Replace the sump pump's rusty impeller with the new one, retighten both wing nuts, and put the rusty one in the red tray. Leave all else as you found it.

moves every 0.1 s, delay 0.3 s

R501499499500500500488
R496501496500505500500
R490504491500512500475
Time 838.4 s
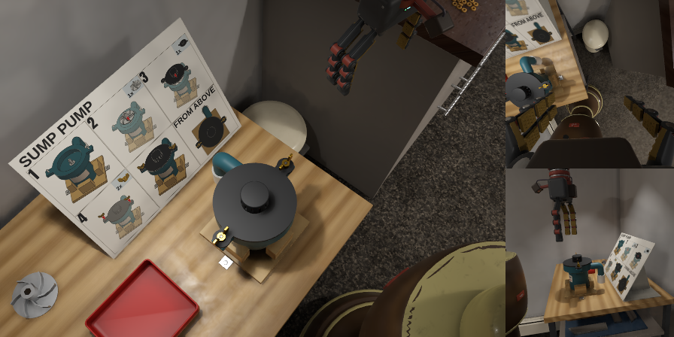C565 R551651369500600500581500559132e585524288

R485507487500517500500
R483509486500519500462
R482510485500519501500
R482510485500520501460
R483509485500520500465
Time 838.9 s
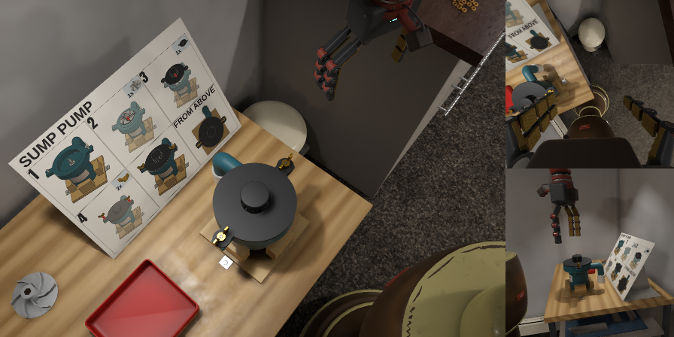C565 R546654365501600500591500542128e584524287

R482508486500519500461
R483507486500519501500
R484507486500520501466
R484507486500520501500
R484509486500519501472
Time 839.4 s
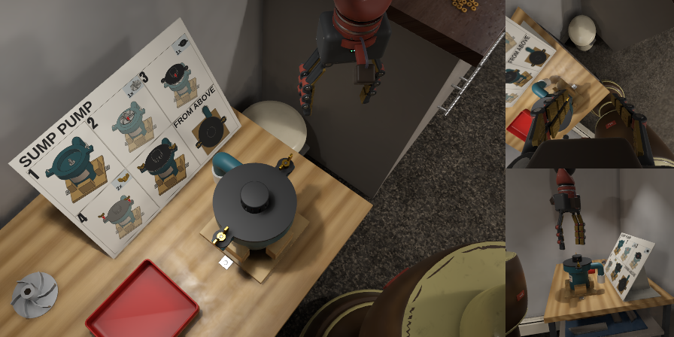C565 R536660357501600500600499507085e580525287

R483510487500519501500
R482510487500520501487
R482510486500521501500
R482513485500523501500
R485514486499522501500
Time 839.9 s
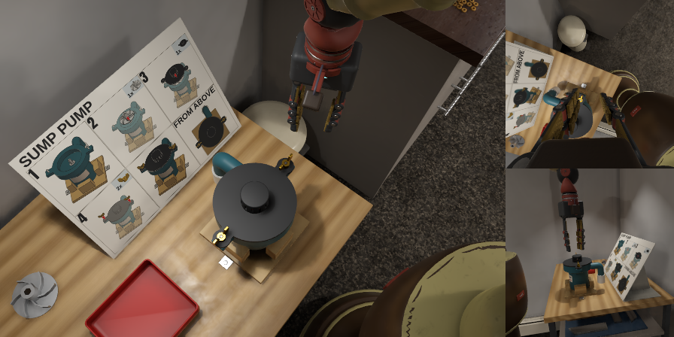C565 R526665350501600500596500471040e576527287

R489514489499518501500
R495510494500511501500
hold
R501499499500501500500
hold
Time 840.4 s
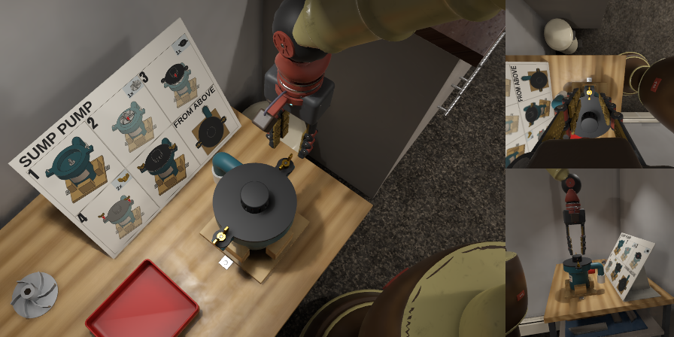C565 R518673344500600500579500438040e569529289

hold
hold
hold
R502498500
R503497500
R503497500
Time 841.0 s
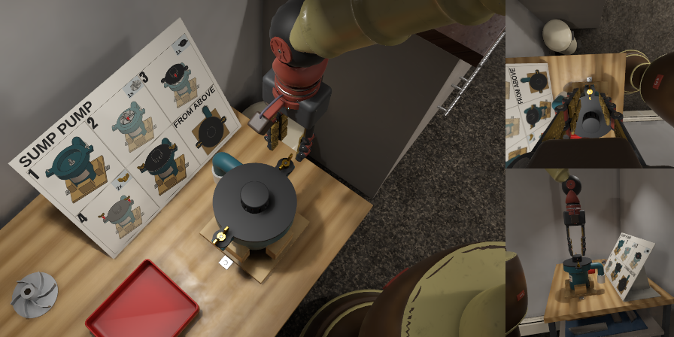C565 R518673344501600500577500437040e568530290

hold
hold
R499508497500500501494
R498518496500500501492
R498526496500500500500
R499527498
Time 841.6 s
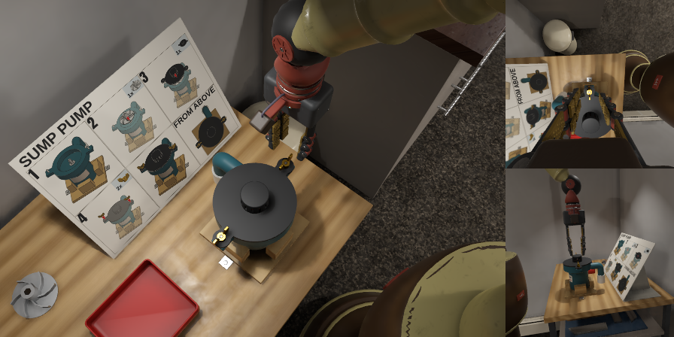C565 R518673344500600500577500437040e569529289

R501522499
R502515499
R502507499
hold
hold
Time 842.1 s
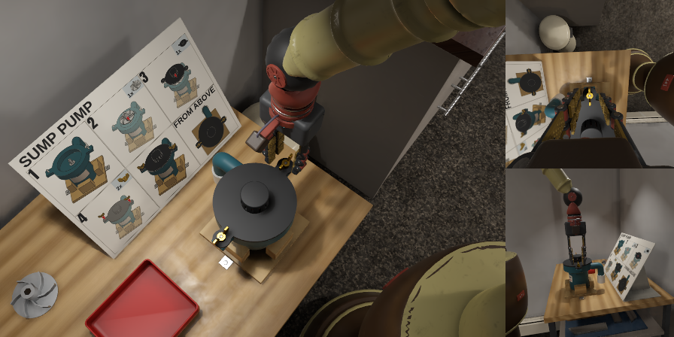C565 R517685342501600500577499437040e563535295

R501498500500500500468
hold
hold
hold
hold
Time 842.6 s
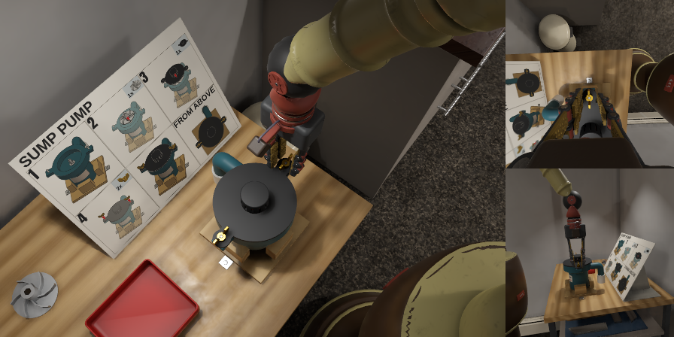C565 R517688342500600500577500437028e562535296

hold
hold
hold
hold
hold
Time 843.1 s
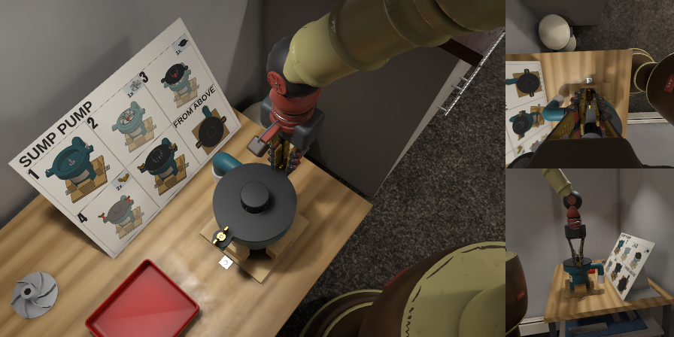C565 R517688342500600500577500437013e562535296

R501498500500483500500
R502498500500465500500
R501498499500457500500
R501498499500456500500
R501498499500456500500
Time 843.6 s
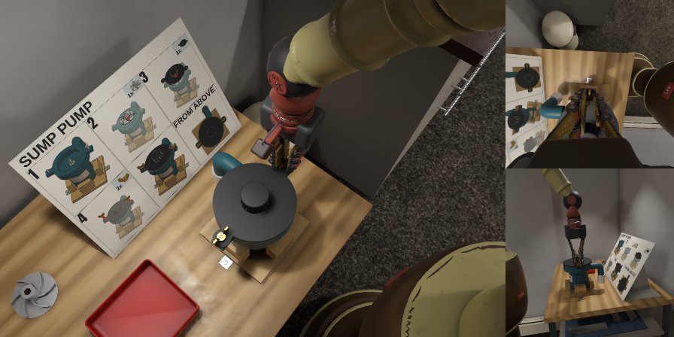C565 R517688342500600500587500450012e562535296

R501498499500459500518
R500498499500474500500
R500498499499490500500
hold
hold
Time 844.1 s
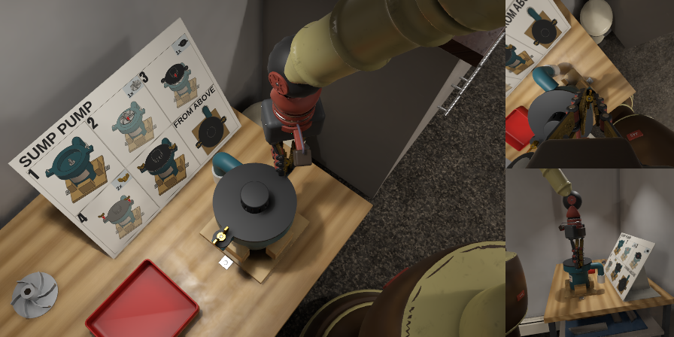C565 R517688343500600500597500523012e562535296

hold
hold
hold
R502498500
R502493499
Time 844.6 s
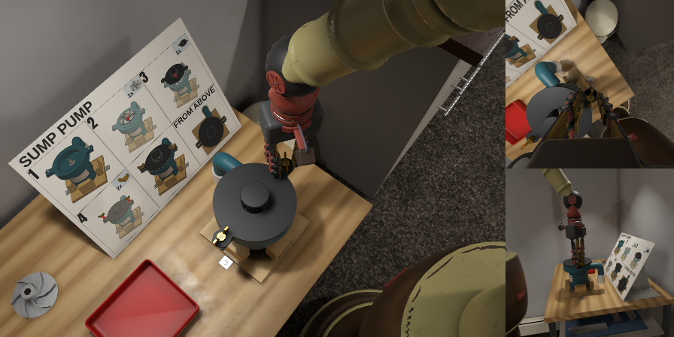C565 R517687342501600500596500527030e562536296

R501487499501500501488
R497486500
R492489501500500500478
R487493502
R484497502499500500476
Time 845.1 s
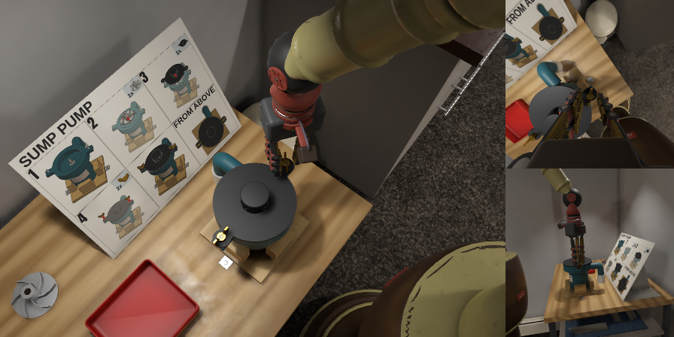C565 R517684342500600500596500527030e563534295

R490499501500500500500
hold
hold
hold
hold
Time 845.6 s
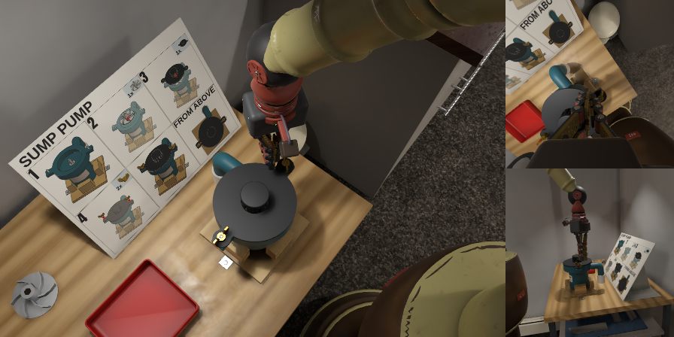C565 R510683343501600500596499527000e561535295

hold
hold
hold
R503505495
R505510490500499500500
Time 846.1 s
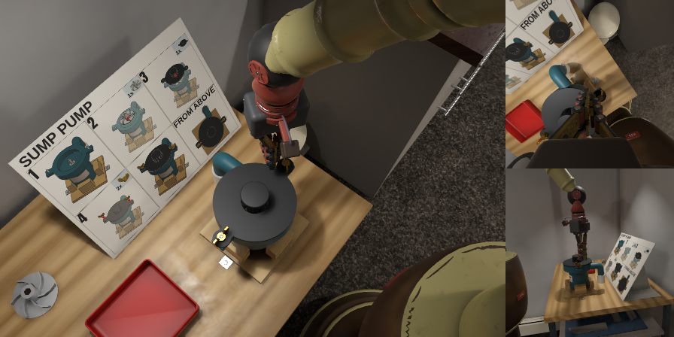C565 R510683343500600500596500527000e561535294

R513509481500496500500
R521503477500493501500
R529500485500491501500
R532500499500491500500
R523499517499492500500
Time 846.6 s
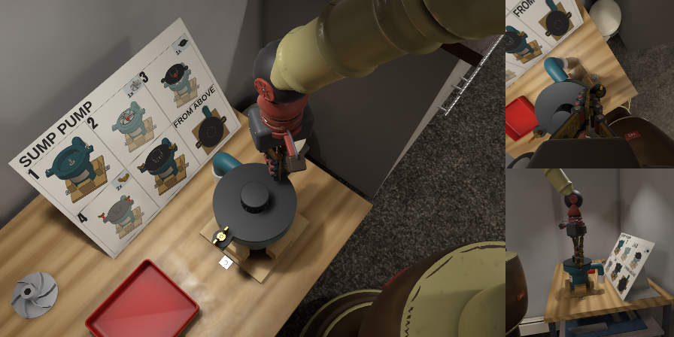C565 R514686338501600500595499531000e561535294

R509499529499492499500
R491499537500491499500
R476499535501491499500
R469499518501491500500
R470499497501491500500
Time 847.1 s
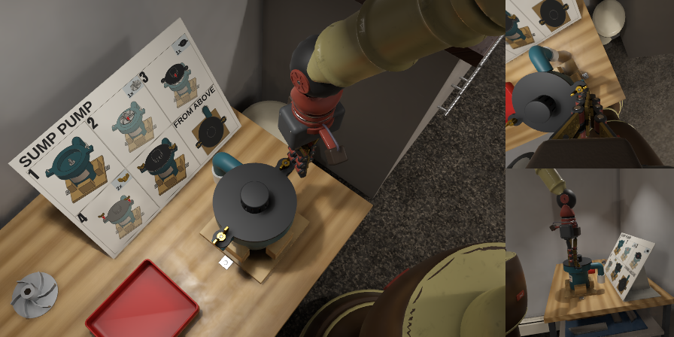C565 R523686343500600499589501546000e566534294

R479501479502492501500
R491499467501492501500
R512498464500492501500
R528497471500492501500
R536497487500492501500
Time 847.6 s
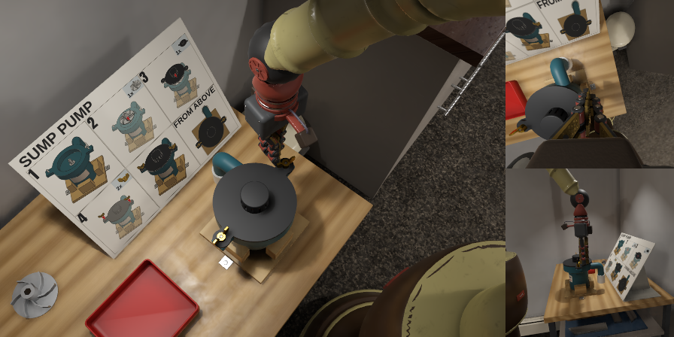C565 R510687345501600500580499560000e559537298

R534498502499491500500
R521499518499491500500
R506500528500491499500
R486499533500491499500
R470499531500492500500
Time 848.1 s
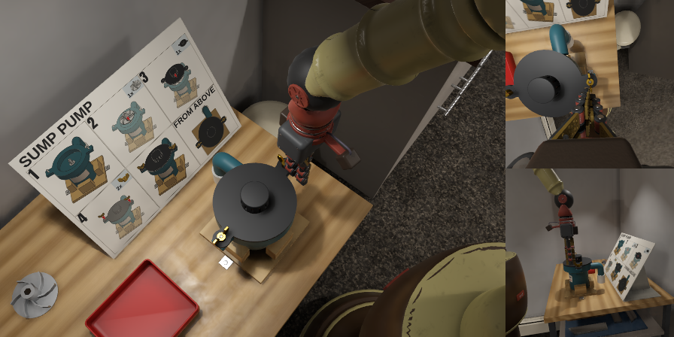C565 R524686337499600500570500572000e567533291

R464499517501492500500
R469500497501491500500
R482498479502491501500
R496500468501492501500
R515498467500492501500
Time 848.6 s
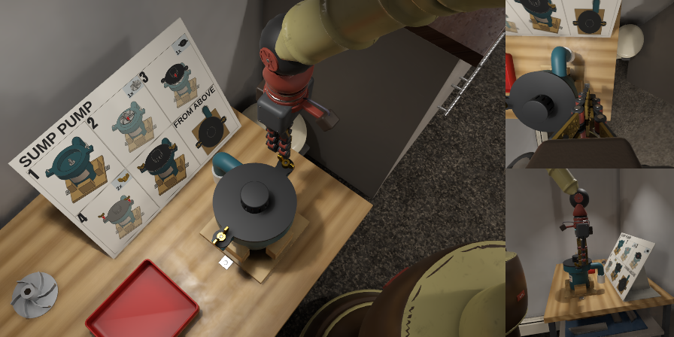C565 R513686350501600499557500582000e560537300

R530497474500492501500
R538498490500491501500
R537499505499491500500
R523499521499492499500
R506499529500492499500
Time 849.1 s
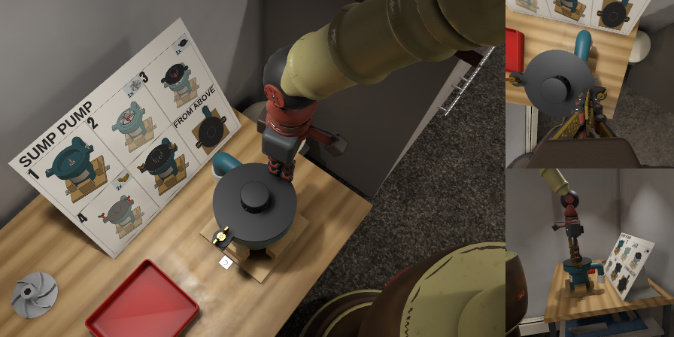C565 R517686336500600501543499590000e563534292

R483498529500491499500
R467498523501491500500
R459500511502492500500
R466500495501492500500
R481497479501491501500
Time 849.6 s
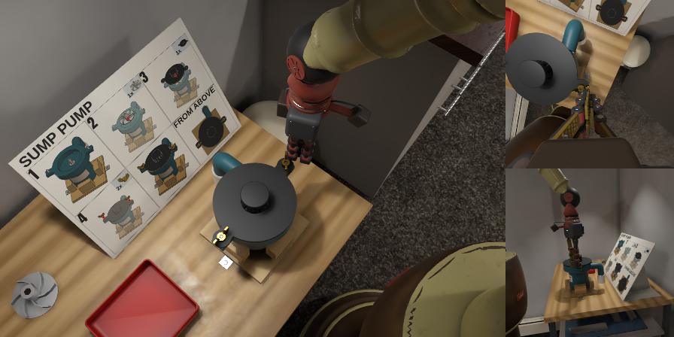C565 R521685347500600499528501596000e565535297

R498497469500491501500
R517497470500491501500
R531497479500492501500
R539498494499492500500
R537499508499491500500
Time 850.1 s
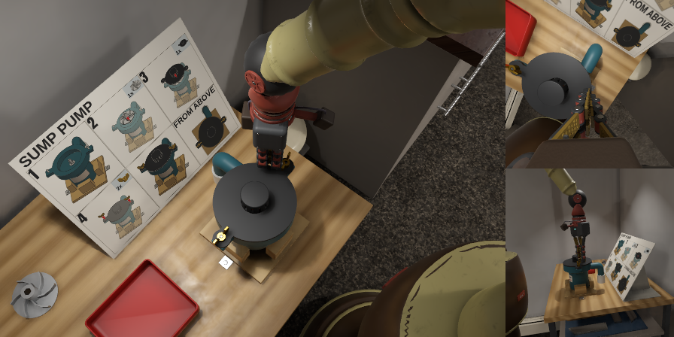C565 R510686340501600500512500599000e559536295

R524499522499491499500
R507499529500492499500
R487498525500492499500
R472497516501491500500
R463497502501491500500
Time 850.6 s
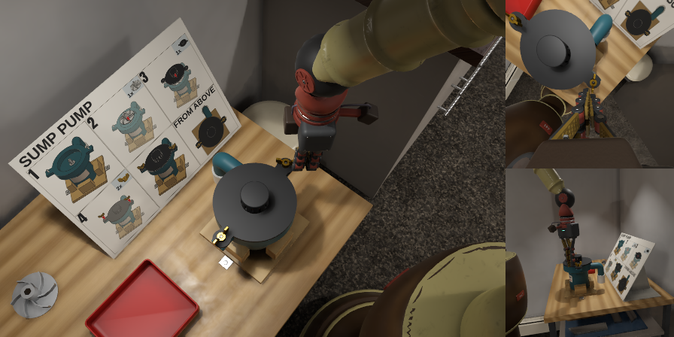C565 R525685342500600499496501600000e567533293

R459501492502492500500
R475500490501495500500
R492498495
hold
hold
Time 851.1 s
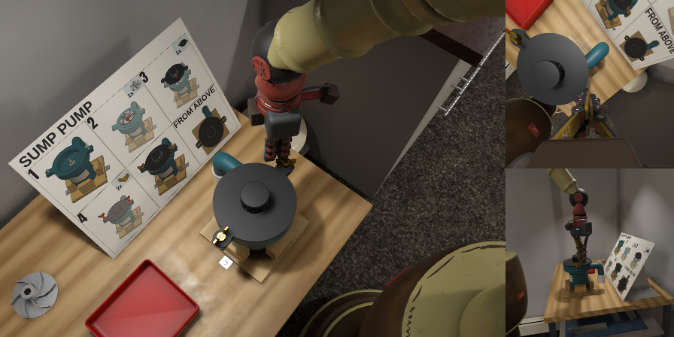C565 R510686346501600500480500598000e560537297

hold
hold
R500500499
R500500499
hold
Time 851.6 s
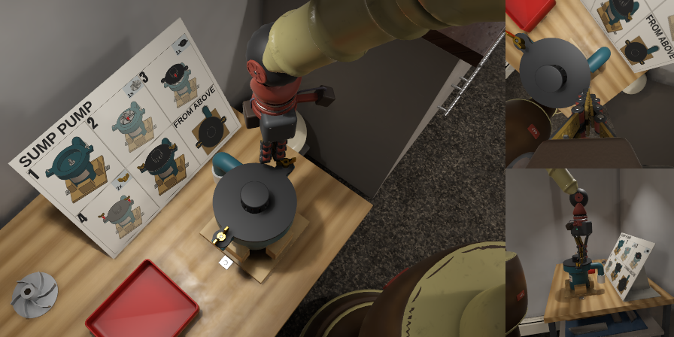C565 R510685345500600500480500598000e559537297

hold
R501493501
R502487501500500500514
R508486498
R515490493500500500525
R518495492
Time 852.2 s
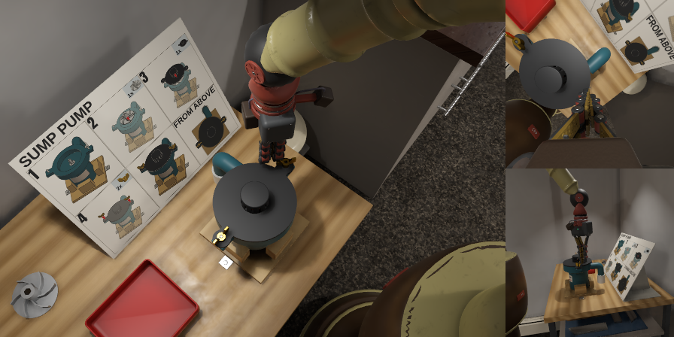C565 R509685345501600500480500598000e559537297

R517498493500500500530
R511499496
hold
hold
hold
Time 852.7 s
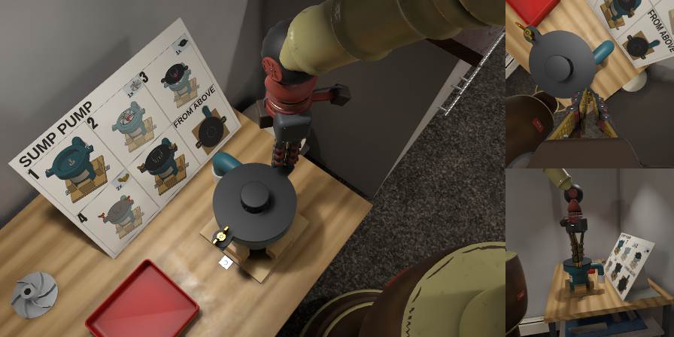C565 R516681343500600500480500598016e564533293

hold
hold
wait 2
R502498500
hold
R502498499
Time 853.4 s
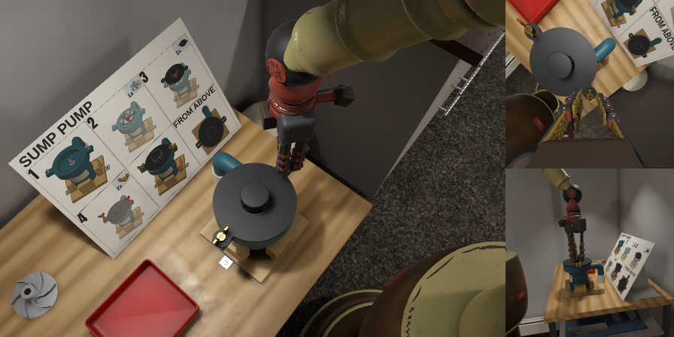C565 R516681342501600500480500598031e565533293

R502498499
hold
R502500500500500501496
R502505500
R502510500
R501512501500500500506
R501510500
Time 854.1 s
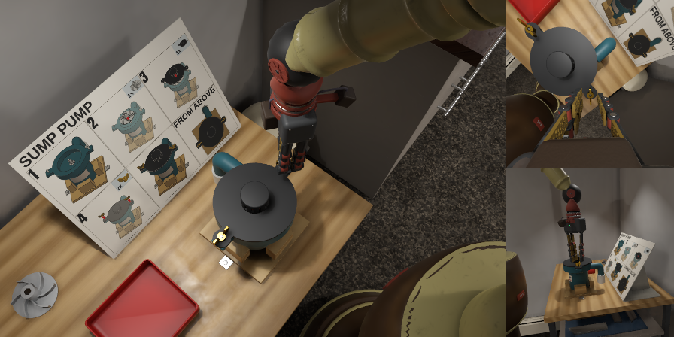C565 R517681342500600500479500598031e565533293

R502506500
hold
hold
R502498499500500500473
hold
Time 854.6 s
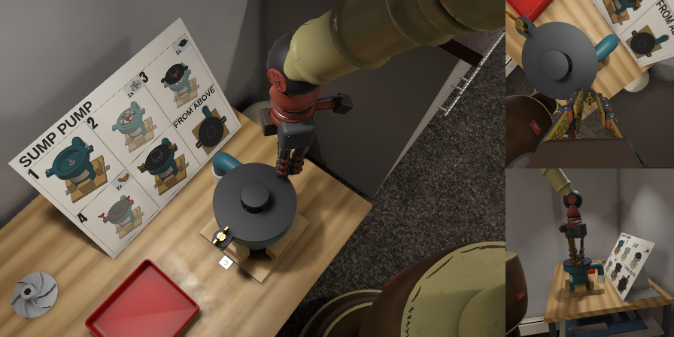C565 R517687343500600500479500598027e562535295

hold
R501498500
hold
hold
hold
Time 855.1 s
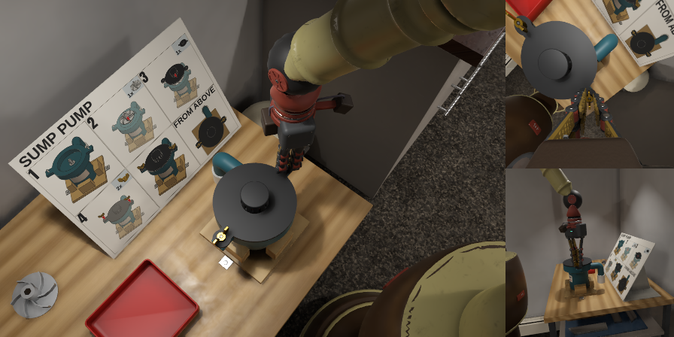C565 R517687343500600500479500598013e562535295

hold
R501498498500482500500
R501497498500464500500
R502497498500455500500
R502496498500454500500
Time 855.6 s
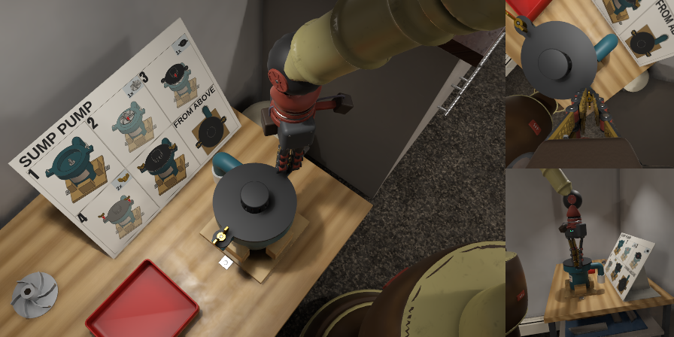C565 R517687343500600500477500597012e563535295

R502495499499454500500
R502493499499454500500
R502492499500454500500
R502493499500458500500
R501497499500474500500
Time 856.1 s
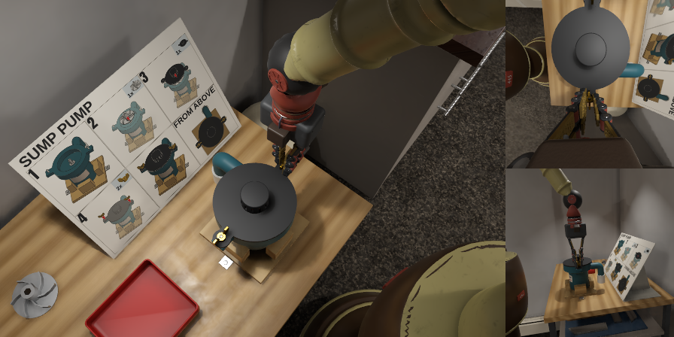C565 R517687343500600500414500551012e563535295

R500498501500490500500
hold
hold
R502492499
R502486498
